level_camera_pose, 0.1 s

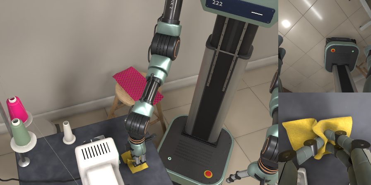R 34 1112 654, 1 100 -2, 48 -2 -87, 0, tips 0 -9 146, 12 7 147, -12 5 147. L 413 965 470, 0 100 0, -91 0 41, 126, tips 0 75 145, 12 -74 147, -12 -74 147. Camera 1891, 3 74 68, 100 -4 0
R509778413501600498548498413000t500500500i500500500m500500500 L603741367500600500409500541126t500500500i500500500m500500500

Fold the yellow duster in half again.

R508773414502600497548496413000t500505498i500496499m500496498
